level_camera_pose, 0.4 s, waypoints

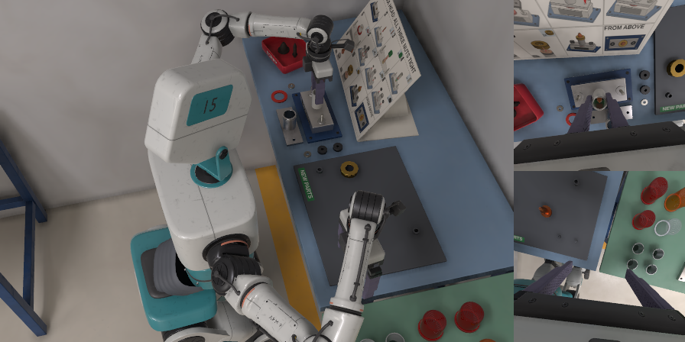R 173 1252 631, 0 100 0, 32 0 -95, 128. L 126 1340 1261, 1 100 0, 20 0 -98, 32. Base. Camera 1425, -4 81 59, 100 4 0
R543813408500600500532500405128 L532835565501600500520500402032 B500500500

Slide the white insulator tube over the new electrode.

L532837565501600500520500402045
